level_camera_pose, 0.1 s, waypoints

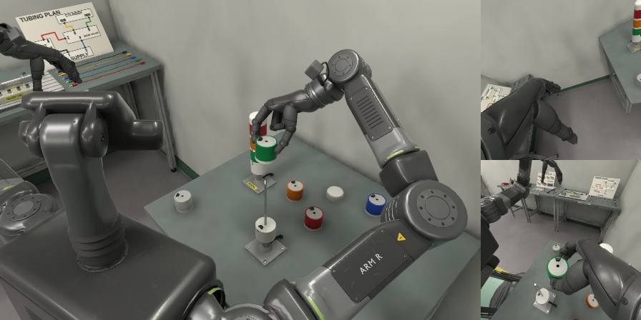R 41 437 610, -39 83 -40, -73 -1 69, 44, tips 15 17 124, 24 76 125, 6 76 125, -10 43 56, -22 41 51. L -490 373 800, 0 100 0, -50 0 -86, 96, tips 15 12 123, 21 -106 124, 4 -106 125, -13 -107 122, -28 -104 102. Base. Camera 732, -3 62 78, 100 5 0
R510609402461583460427499569044t500500500i500500500m500500500r500500500l500500500 L378593450500600500450500414096t500500500i500500500m500500500r500500500l500500500 B500500500

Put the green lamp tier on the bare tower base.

R509610398464583456423500563029t501511499i499494500m500494499l501500500
